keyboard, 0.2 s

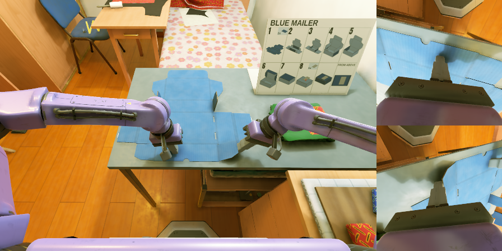R 181 539 285, -45 89 0, -89 -45 1, 0. L -49 556 287, 21 98 1, -98 21 1, 0. Base. Head 0 55. Camera 572, 0 82 58, 100 0 0

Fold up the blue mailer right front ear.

R> a15 r13 w1
